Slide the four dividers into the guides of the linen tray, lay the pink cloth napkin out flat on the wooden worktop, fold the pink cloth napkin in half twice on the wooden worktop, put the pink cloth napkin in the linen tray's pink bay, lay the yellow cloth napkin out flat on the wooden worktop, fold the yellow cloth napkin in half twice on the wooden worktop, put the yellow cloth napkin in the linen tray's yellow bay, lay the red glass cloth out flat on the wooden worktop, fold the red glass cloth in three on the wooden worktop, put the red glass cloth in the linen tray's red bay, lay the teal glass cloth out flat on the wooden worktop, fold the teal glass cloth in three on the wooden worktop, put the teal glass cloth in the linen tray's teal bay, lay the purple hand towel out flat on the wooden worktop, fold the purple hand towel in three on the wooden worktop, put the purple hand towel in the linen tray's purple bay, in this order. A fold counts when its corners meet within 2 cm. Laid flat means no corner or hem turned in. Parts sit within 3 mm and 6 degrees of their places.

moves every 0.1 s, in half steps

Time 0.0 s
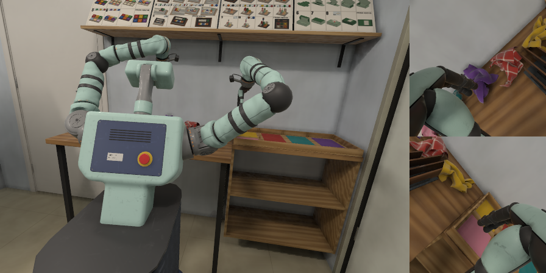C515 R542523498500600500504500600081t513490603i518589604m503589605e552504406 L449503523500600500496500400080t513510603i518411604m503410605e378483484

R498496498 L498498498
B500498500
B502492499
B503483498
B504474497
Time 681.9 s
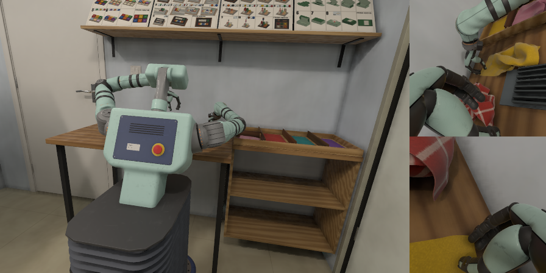C515 R513581612500600501461499592020t513523604i518556606m504556605e545551521 L453538552507600507426510433035t513485604i518437605m503437606e360512531

hold
R500502498500500500500
hold
Ri501500500
hold
Rt499500501
hold
Rt499501500i499498500m500499500
Rt500511497i499491498m500495499
Rt502519493i499485495m500492497
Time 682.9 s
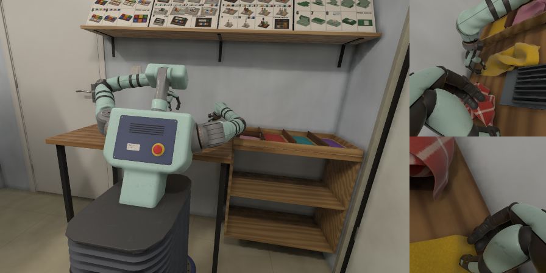C515 R513581611500600501461499592010t513529603i518550605m504553605e545551521 L453538552507600507426510433035t513485604i518437605m503437606e360512531

Rt502519493i499487495
R500500496t501508497i499494498m500497499
R499498492t499488504i500509503m500505503
R501500492502500502500t500490504i500506503m500504503
R502502496t500498501i500501501m500500501
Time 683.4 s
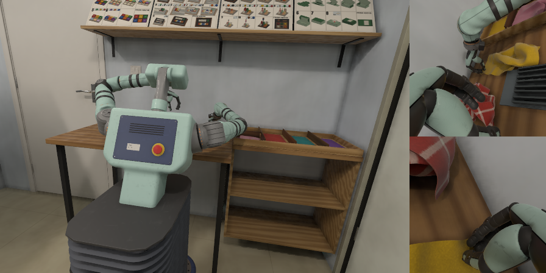C515 R513582611499600502461497592006t513531603i517549605m504551605e546552520 L453537551507600507426510434035t513485604i518437605m503437606e360512531

Rt500496502i501503501m500501501
R502504496t499495502
Rt499494502i501504501
Rt499493502
Rt499492502i500503501
Rt499491502
hold
Rt500498501i500499500
R502502496t501506498i500495498m500498499
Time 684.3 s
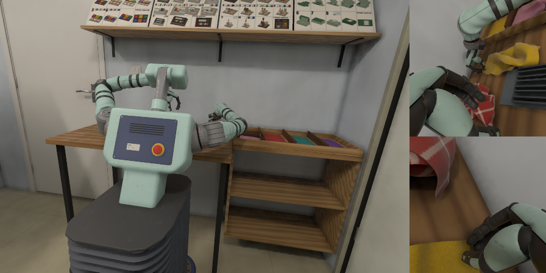C515 R513581611499600502461497592007t513531604i518551605m504551605e547552520 L453538552507600507426510433035t513485604i518437605m503437606e360512531

Rt501512496i499491497m500495498
R500500498t501513495i499491497m500495498
hold
Ri500495498m500498500
Ri500495498
Rt500495503i501500502m500499502
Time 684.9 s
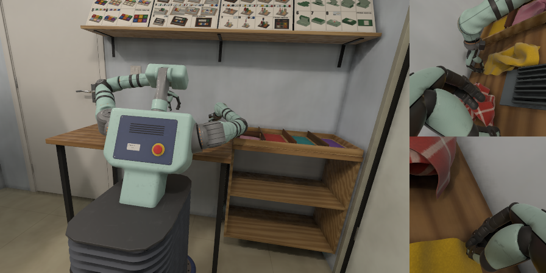C515 R513582610499600502461498592000t513539601i517545604m504546604e547552520 L453537552507600507426510433035t513485604i518437605m503437606e360512531

Rt500496503m500498502
Ri500499501m500497501
Rt500502501i500496500m500496500
Rt500503500i500495499m500495500
R500500496t501504500i500495499m500495500
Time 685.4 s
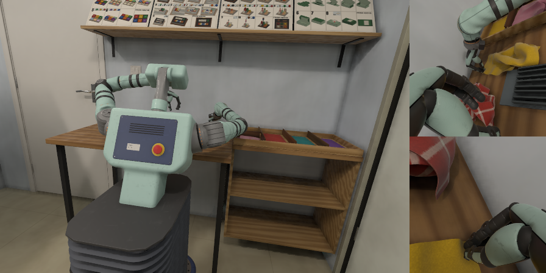C515 R513581610499600502461497592000t512536605i518543606m504542605e547552520 L453537552507600507426510433035t513485604i518437605m503437606e360512531

R500496496t501505499i499498499m500499499
R502492498t501509497i499493498m500498499
R502486498t502516494i498489495m500496497
R500480496t503518493i498488495m500495498
R499480494m501495497
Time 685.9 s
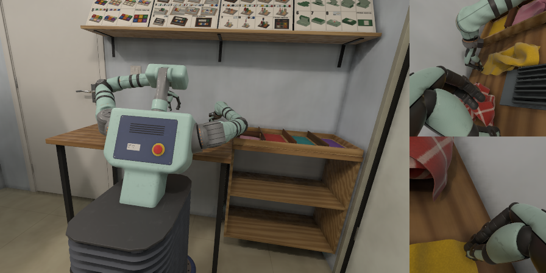C515 R513580610499600502461498592000t511539604i517541605m503540605e547551520 L454538552507600507426510433035t513485604i518437605m503437606e360512531

R499480494
R500484496t503499500i503499500m500502500
R500490496t503501500m500501500
R498494496t503502499i502498499
Rt502504499
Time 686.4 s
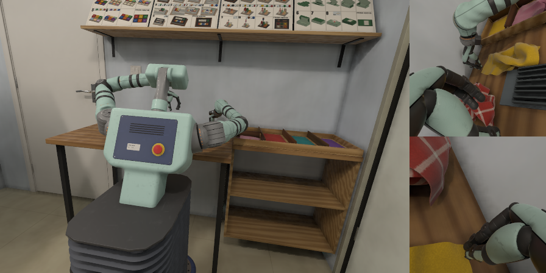C515 R513576610499600502461498592000t511537605i518542606m503541605e547549520 L453538552507600507426510433035t513485604i518437605m503437606e360512531

R500496498t502506497i499495498m500499499
Rt502510496i499493497m500498498
Ri499492497m500497499
Rt503513495i499490496m500496499
Rt503512495
Rt502508498i498494498m500498499
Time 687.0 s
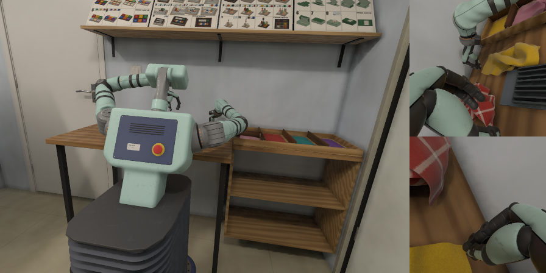C515 R513576610499600502461498592000t511540604i519541605m503540605e547549520 L453538552507600507426510433035t513485604i518437605m503437606e360512531

Rt502505498i498496498m501499499
Rt502501500i499498500m501500500
Rt502502499
R500498496t502504498i500496498m500499499
R501498494500496500500t502500499i499499499m500502499
R505498491500492500500t502497500i500505501m500503500
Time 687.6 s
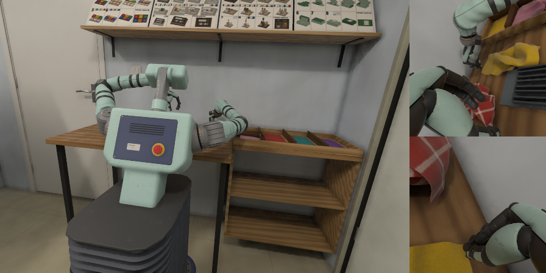C515 R513576610499600502460498592000t511538604i518540605m504541604e547550520 L453538552507600507426510433035t513485604i518437605m503437606e360512531

R507498489500490500500t502490501i500510501m500510501
R507500489500488498500t502495501i500506501m500505501
R507500489500486498500t501492500i500508499m500508500
R507500489498486500500t500498500i500503499m500502500
R507502489498486500500t500493500i500508500m500507500
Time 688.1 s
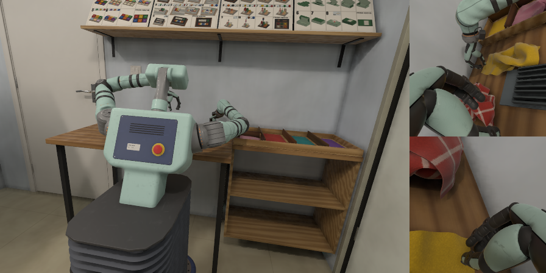C515 R515577607499600501449499586009t512529604i518549605m504551605e549551519 L453538552507600507426510433035t513485604i518437605m503437606e360512531

R505504489500488500500t500497500i500504500m500503500
R503508492500494500500t500492500i500508500m500507500
R502510496t500489500i500511500m500511500
R502510498t500489500i500510500
R500508498
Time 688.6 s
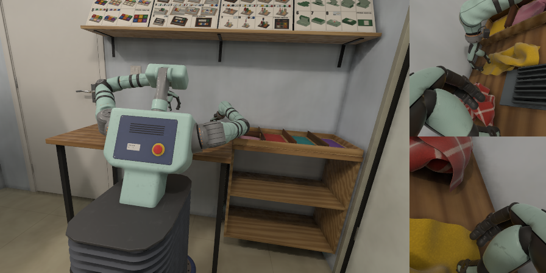C515 R516580606499600501445499583033t512517605i518562605m504562605e550553518 L453538552507600507426510433035t513485604i518437605m503437606e360512531

hold
R500498496i500501500m500501500
hold
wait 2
R498500498
R498502498
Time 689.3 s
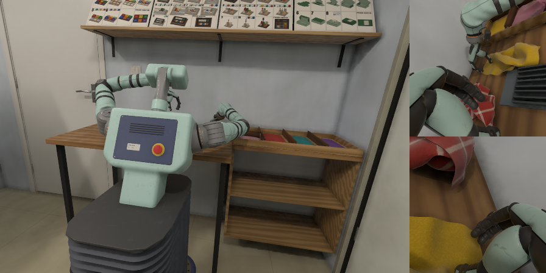C515 R516581606499600501445499583038t512514604i518565605m504565605e550553518 L453538552507600507426510433035t513485604i518437605m503437606e360512531

R500504496t501500500
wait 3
Rt502499500
hold
hold
Rt503499501
R500502498500500500500
R500502498498500498500
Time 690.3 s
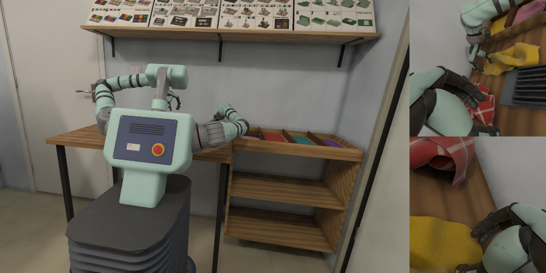C515 R516581606500600500445500583038t512514604i518565605m504565605e549553518 L453538552507600507426510433035t513485604i518437605m503437606e360512531

hold
hold
R500504498
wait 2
Rt502500500i500499500m500499500
Rt501506500i500496500m500498500
Rt501515497i500491498m500495499
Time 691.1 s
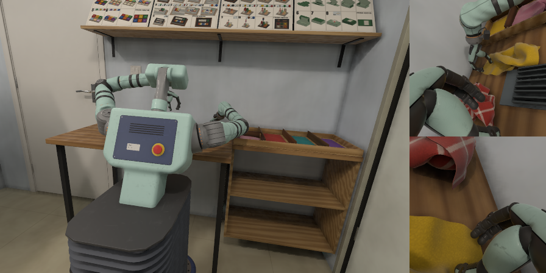C515 R516581606501600500445501583035t513515605i518562605m504563605e549553519 L453538552507600507426510433035t513485604i518437605m503437606e360512531

Rt502523494i499486497m500493498
R500502498t501518496m500493499
R500500496t500506499i500496500m500496500
R501500494t500497502i500501501
R501502494t500495502i500503501m500501501
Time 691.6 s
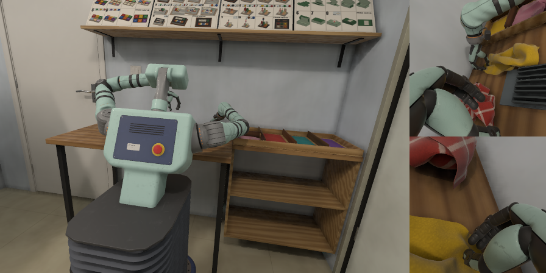C515 R516582606500600500445500583010t514531602i517552603m504556604e549553518 L453537552507600507426510433035t513485604i518437605m503437606e360512531

Rt499491502i500505501m500503501
Rt499488502i501507501m500504501
Rt499489502i501508502
Rt500490502i501508502m500504502
Rt500491501
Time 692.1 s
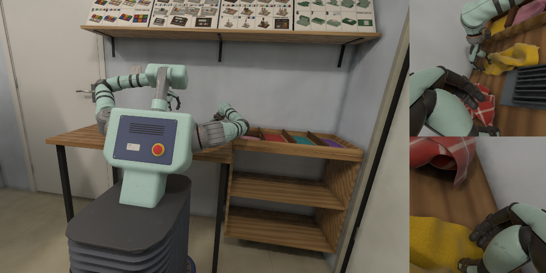C515 R516581606500600500445500583026t513520604i518558605m504560605e549553518 L453537551507600507426510433035t513485604i518437605m503437606e360512531

R502504496i500506501m500503501
R503506496t500498501i500502501m500501501
R503504496500500500500t500506500i500498500m500499500
Rt501515497i500492498m500495499
Rt502523493i500486496m500492497
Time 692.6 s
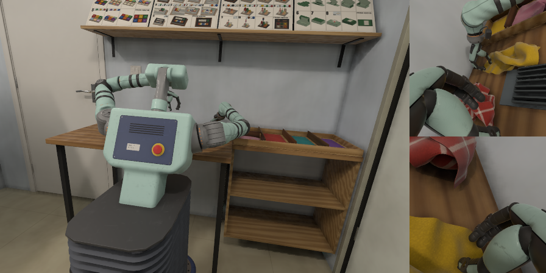C515 R517582605500600500445500583018t513526603i518555604m504558604e550553518 L453538552507600507426510433035t513485604i518437605m503437606e360512531

Rt501518494m500493498
R500500496t500506499i500497500m500498500
R501500494t499496502i500502501
R501502494t500494503
Rt500494502i500502501m500500501
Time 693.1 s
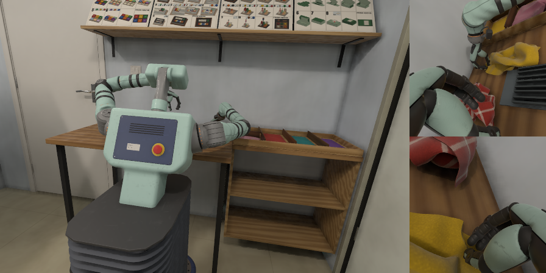C515 R517582605500600500445500583007t514533602i518550603m504554603e551554517 L453537551507600507426510433035t513485604i518437605m503437606e360512531

Rt500495502i500502501
R500504496t499495501i500503501m500500501
Rt499496501m500501501
Ri500503501
R502506496t500497501
R502506496500500500500t500497501
R502506496
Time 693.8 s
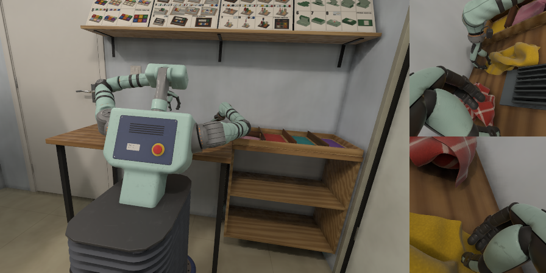C515 R517582605500600501445499583011t513529603i517552604m504554604e551554517 L453537552507600507426510433035t513485604i518437605m503437606e360512531

Rt500497501
R502506496i500502501
Rt500496501
hold
R500500498498500498500i500502501
R500502498493502495500t500496501i500503501m500501501
R500502496487504492500t500494501i500506501m500503501
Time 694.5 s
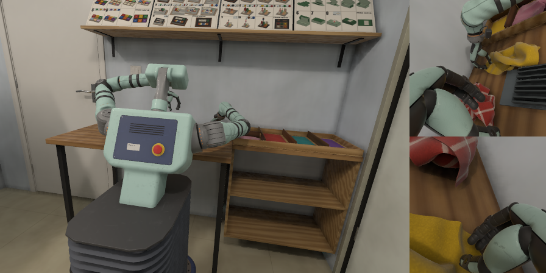C515 R517581604502600497446503584016t513525604i517553605m504555605e551553518 L453537552507600507426510433035t513485604i518437605m503437606e360512531

R500500496480506488500t500494501m500504501
R500500496476506487500t500495500i501507500m500505500
R500500498474506485500t500496500i501507500m500505500
R500498496474508485500t500497500i501508501m499505501
R498496496476508485500t500497500i500508501m499505501
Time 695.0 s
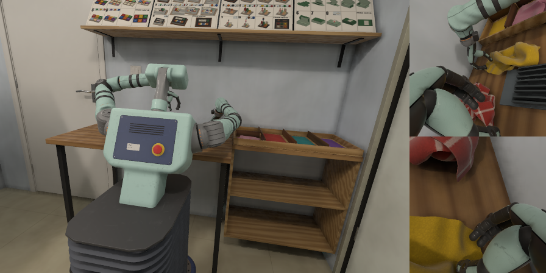C515 R518580604513596475453528584029t513518605i518559605m504561605e539546524 L453538552507600507426510433035t513485604i518437605m503437606e360512531

R497498494478510487500t500497500i500509501m499506501
R497498494485516492500t500497500i500509500
R499500492491522495500t500497500i501509500m500506500
R499500492496526497500i501508500
R497502492498528498500t500497500i501509500m500505500
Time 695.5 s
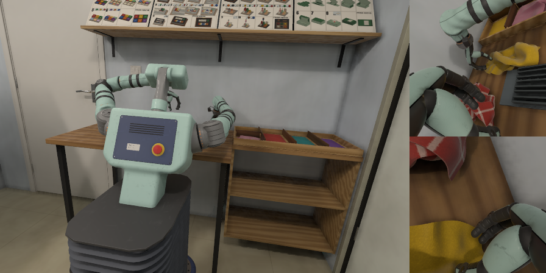C515 R517579603512592463470538587039t512515605i518565605m503567605e531542527 L453537552507600507426510434035t513485604i518437605m503437606e360512531

R497500492498530498500m500504501
R497500492496530498500t500497500i500509500m500504501
R495502493496528498500
R495502493498528500500t500497500i500508501m500504501
R497502490502528500500
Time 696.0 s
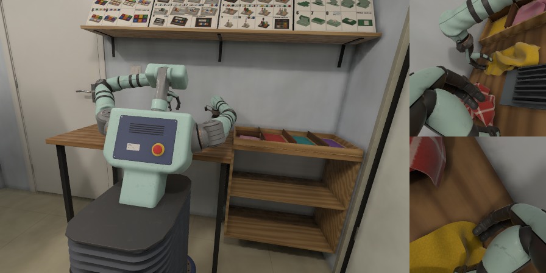C515 R516579602502592461495540592047t512511605i517570605m503571605e532542527 L453537552507600507426510433035t513485604i518437605m503437606e360512531

R499504490506526499500m500502501
R497506492512522499500
R497508492518518498500i501505500m500499500
R497510492520518498500i501504500
R497510492520518498500m500498500e530504484
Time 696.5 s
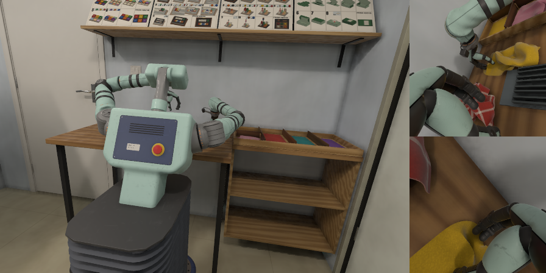C515 R515580601498597476514524596048t512510605i518570606m504571606e543543522 L453537551507600507426510433035t513485604i518437605m503437606e360512531

R497508494520518498500i501503500
R497508494522514497500
R499510494524508497500m499498500
R499508492522504495500
R499508494518502496500i500502500m499498500
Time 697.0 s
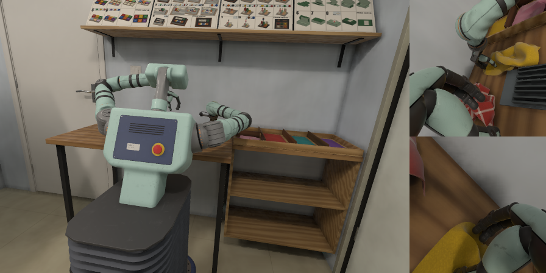C515 R514581601500600498523502597048t512510605i518572606m503570605e551544517 L453538552507600507426510433035t513485604i518437605m503437606e360512531

R500506496512500499500i500501499
Rt501505500i499499500m500498500
Rt501512499i499493500m501496499
Rt501517498i499489500m501495499
Rt501513498i500492499
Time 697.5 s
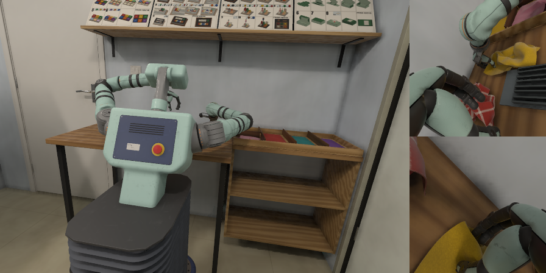C515 R514581600500600501523499597031t513521604i517565605m504564605e553545516 L453537552507600507426510433035t513485604i518437605m503437606e360512531

Rt500506499i500495499m500496500
Rm500496500
R500502496t500498501i500499500
Rt500497501
hold
R500504498
Rt500496501
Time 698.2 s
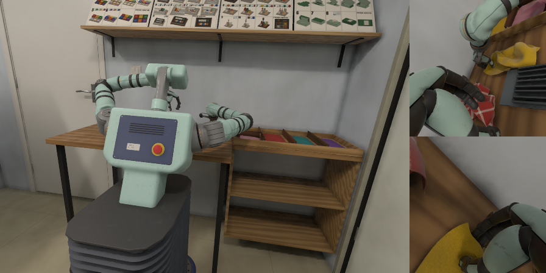C515 R514582601500600501523499597025t513524603i517562605m504560604e553545516 L453537552507600507426510433035t513485604i518437605m503437606e360512531

Ri500501501
hold
Rm500500501
hold
Rt500499500i500499499m500499500
R500504498t500505499i500496499m500497499
R500502498t501511498i500492499m500495499
R500500498t501513497i500491499m500495499
Rt501511497i500492498m500495499
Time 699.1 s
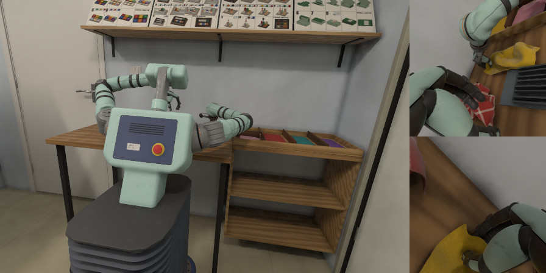C515 R514582601500600501523499597010t514533602i517555604m504555604e553545516 L453538552507600507426510433035t513485604i518437605m503437606e360512531

R500498496t500507498i500494499m500496500
Rt500505499i500496499m500496500
Ri500496500m500497500
R500498498t500504499i500496499m500497499
R500500498t500505498i500496499m500497499
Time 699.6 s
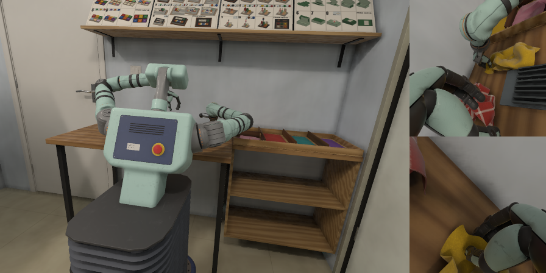C515 R514582600500600501523499597000t514537601i517550603m504550603e553545516 L453537552507600507426510433035t513485604i518437605m503437606e360511531

Ri500495499m500497500
hold
Rt500505499m500498500
Ri500495498m500498499
Rt500506498i500494498m500498499
Rt500507498m500497499
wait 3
Ri499493498
R500494498m500497499
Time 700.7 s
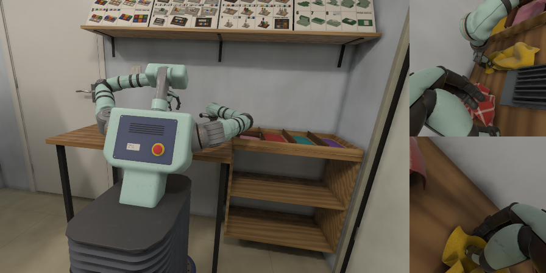C515 R514582600500600501523499597000t514538602i518550604m504548604e553545516 L453537552507600507426510433035t513485604i518437605m503437606e360512531

R500486496
R500476496t501507497i500492498
R499466494m500497499
R499462490t501508497m500496499
R497462488
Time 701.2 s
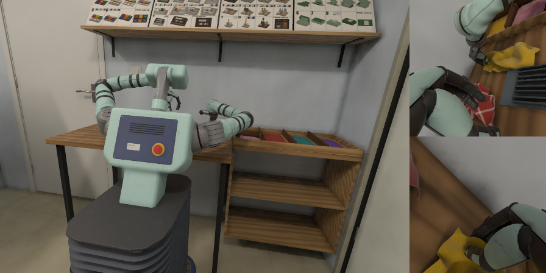C515 R514575599500600501523499597000t514537602i518549605m504547604e553542515 L453537552507600507426510433035t513485604i518437605m503437606e360511531

R497460488
R497460488t501509496i499492497
R496460486m500496498
R496460484
R496460484
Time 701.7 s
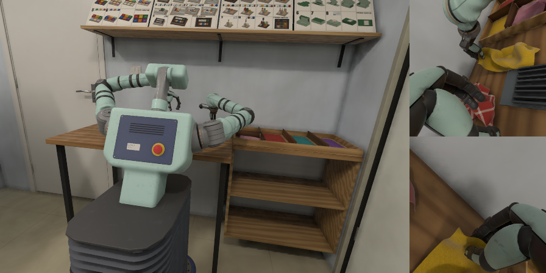C515 R513565596500600501523499597000t513537602i517549605m504547604e553536514 L453538552507600507426510433035t513485604i518437605m503437606e360512531

R496460484
R496460486
R498462486
R498466486
R497472488
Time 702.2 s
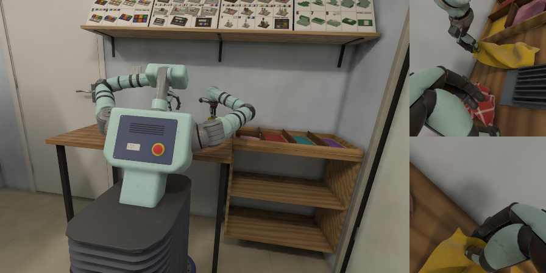C515 R513556593500600501523499597000t513537602i517549605m504546604e553531513 L453538552507600507426510433035t513485604i518437605m503437606e360512531

R497480492
hold
R500496496
hold
hold
hold
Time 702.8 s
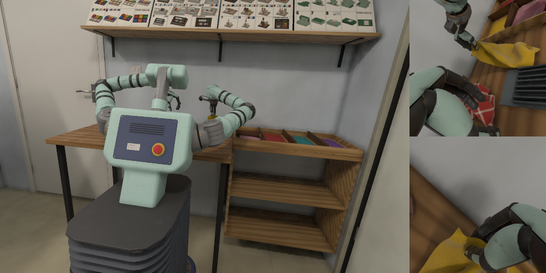C515 R513553592500600501523499597000t513537602i517549605m504546604e553530513 L453538552507600507426510433035t513485604i518437605m503437606e360512531

R505478487
R509456475500498500500
R510440467502498498500
R511430460502498498500
R515426456500498500500
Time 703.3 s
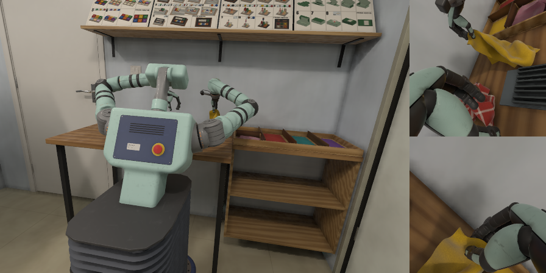C515 R515542586501600502522498598000t513537602i517549605m504546604e556525509 L453538552507600507426510433035t513485604i518437605m503437606e360512531

R517424454500498500500
R516422452502498500500
R514422452502498500500
R508424453502496500500
R500424454502494500500
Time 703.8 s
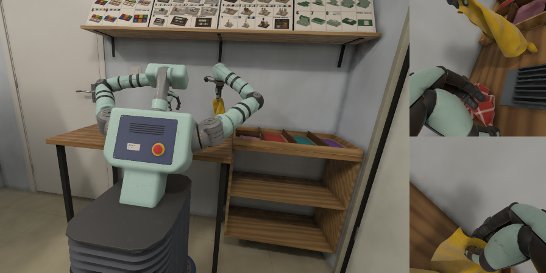C515 R519521573501600504519496598000t513537602i517549605m504546604e559515501 L454538552507600507426510433035t513485604i518437605m503437606e360512531

R495422454502494500500
R491422455502496498500
R486422453502496498500
R482424452502494500500
R474428451502492500500
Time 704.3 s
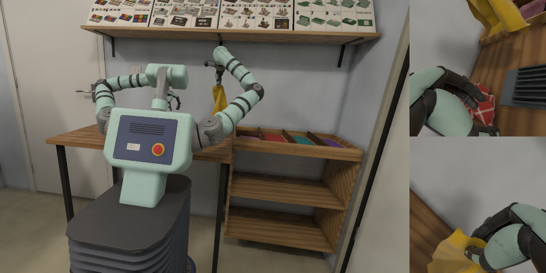C515 R516501561501600507514493599000t513537602i517549605m504546604e556504495 L453538552507600507426510433035t513485604i518437605m503437606e360512531

R468432449502492500500
R466436452502492500500
R466442454502492500500
R471452459502494500500
R476460467500496500500
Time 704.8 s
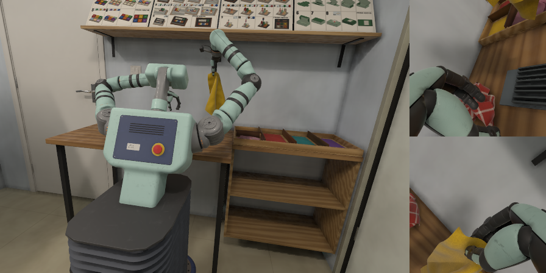C515 R508485549501600509507491599000t513537602i517549605m504546604e550494491 L453538552507600507426510433035t513485604i518437605m503437606e360512531

R485476480500498500500
hold
hold
hold
R500496496
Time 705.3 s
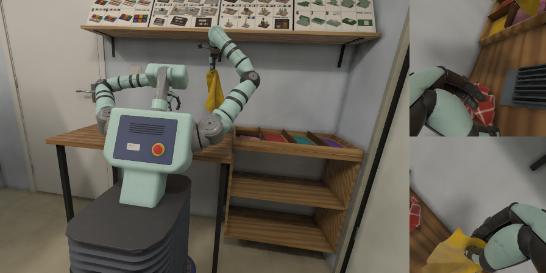C515 R506482547501600509506491599000t513537602i517549605m504546604e548492490 L454538552507600507426510433035t513485604i518437605m503437606e360512531

hold
hold
hold
hold
hold
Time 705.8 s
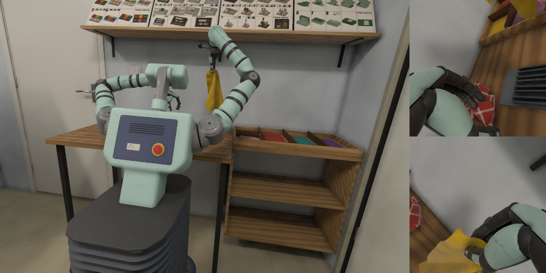C515 R506482546501600509506491599000t513537602i517549605m504546604e548492490 L453538552507600507426510433035t513485604i518437605m503437606e360512531

hold
hold
hold
hold
hold
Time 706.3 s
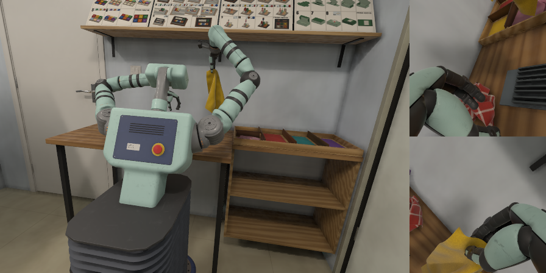C515 R506482546501600509506491599000t513537602i517549605m504546604e548492490 L453538552507600507426510433035t513485604i518437605m503437606e360512531

hold
hold
hold
hold
hold
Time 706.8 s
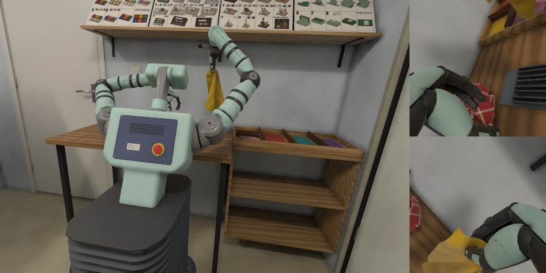C515 R506482546501600509506491599000t513537602i517549605m504546604e548492490 L453538552507600507426510433035t513485604i518437605m503437606e360512531

hold
hold
hold
hold
hold
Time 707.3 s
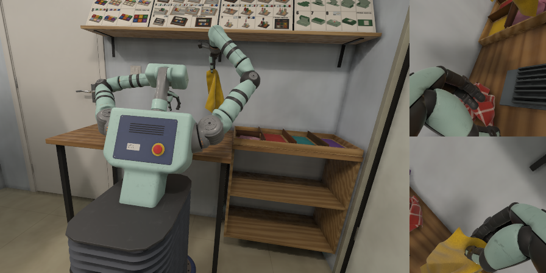C515 R506482546501600509506491599000t513537602i517549605m504546604e548492490 L453538552507600507426510433035t513485604i518437605m503437606e360512531

hold
hold
hold
hold
hold
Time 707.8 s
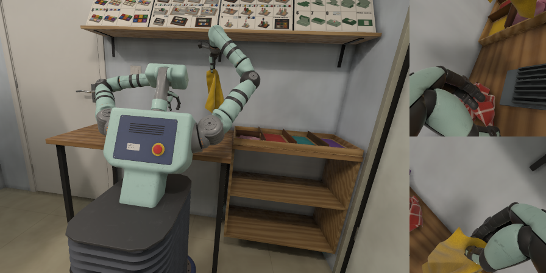C515 R506482546501600509506491599000t513537602i517549605m504546604e548492490 L453538552507600507426510433035t513485604i518437605m503437606e360512531

hold
hold
hold
hold
hold
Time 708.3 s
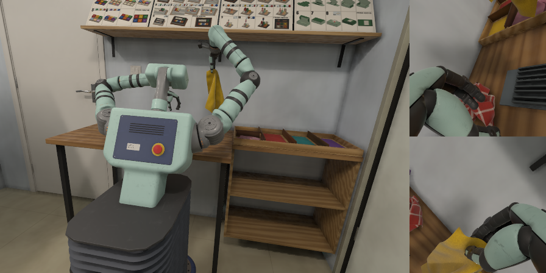C515 R506482546501600509506491599000t513537602i517549605m504546604e548492490 L453538552507600507426510433035t513485604i518437605m503437606e360512531

hold
hold
hold
hold
hold
